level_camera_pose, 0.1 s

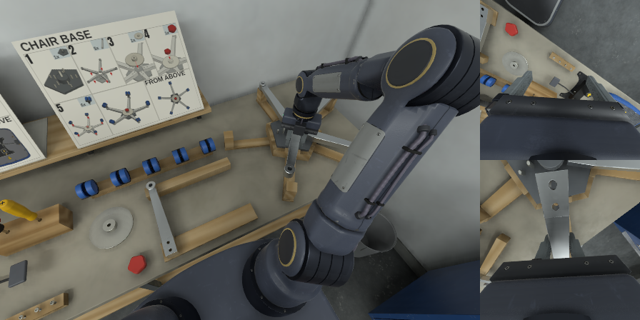R 184 578 470, -3 100 -8, 95 0 -30, 33. L -492 425 -22, 0 100 0, -58 0 -81, 110. Base. Camera 1508, 0 82 57, 100 0 0
R546645368497600492595500470033 L377606245500600500442500419110 B500500500

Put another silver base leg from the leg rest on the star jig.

R550648369498600492598500481000
